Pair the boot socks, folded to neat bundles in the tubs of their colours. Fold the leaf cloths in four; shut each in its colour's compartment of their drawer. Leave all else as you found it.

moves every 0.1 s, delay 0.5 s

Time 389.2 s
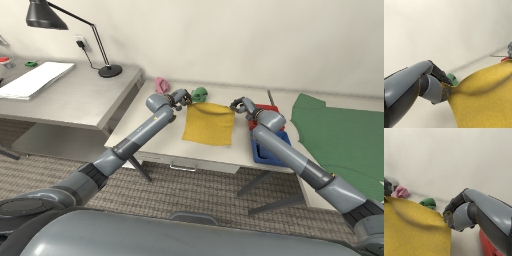C552 R554618374450575542512457590000t519548620i524558624m506551621r486543556e609592249 L495618386547584527475542413000t516453620i524444625m506443624r487449621e417604278 E506552

hold
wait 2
R499500495503500499500 L499500495503501499500
R498499489506500498500 L497499489505501498500
R497498483508499498500 L496499483508502496500
R496498480510499498500 L496499480510503495500
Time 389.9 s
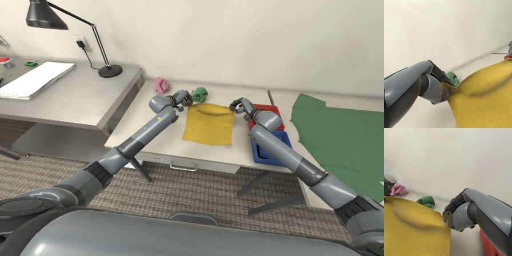C552 R555621377451576543512457590000t519548620i524558624m506551621r486543556e607594251 L496621389546584527475542413000t516453620i524444625m506443624r487449621e420604280 E506552

R496500479511500498500 L496501480509503495500
R497501480510500498500 L496502481508503496500
R497504482507500499500 L496505482507503497500
R497507483505500499500 L496507482505502498500
R496510483505500499500 L497510482504502498500
